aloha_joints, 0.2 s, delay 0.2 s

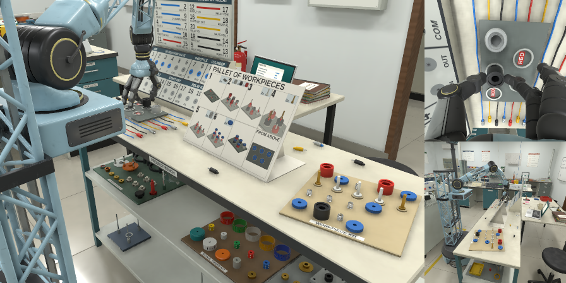R joints -18 60 31 81 -37 49 -111, 688 468 64, 0 0 -100, -99 14 0, 34, tips 0 -29 175, 30 95 176, 0 28 177, -30 95 176. Torso joints 582. Base. Camera -310 -841 566, 68 62 -41, 67 -74 -1
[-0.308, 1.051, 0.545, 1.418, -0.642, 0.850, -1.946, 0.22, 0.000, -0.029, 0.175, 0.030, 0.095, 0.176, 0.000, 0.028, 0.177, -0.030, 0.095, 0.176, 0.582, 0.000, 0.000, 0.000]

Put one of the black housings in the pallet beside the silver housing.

[-0.311, 1.065, 0.539, 1.415, -0.647, 0.839, -1.943, 0.12, 0.000, -0.019, 0.173, 0.030, 0.095, 0.176, 0.000, 0.012, 0.173, -0.030, 0.095, 0.176, 0.582, 0.000, 0.000, 0.000]
